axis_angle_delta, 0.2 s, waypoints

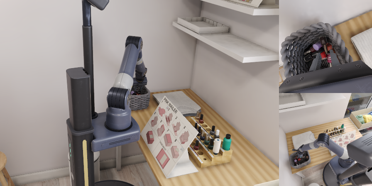R 428 483 110, 15 44 -89, 97 -26 4, 30. Base. Camera -482 -1271 1034, 42 80 -44, 89 -45 4

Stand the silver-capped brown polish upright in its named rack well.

position: 0.1 0.2 -0.5; rotation: -0.43 -0.73 0.54 0.9; gripper: 3.2
base: 0.0 0.0 0.0
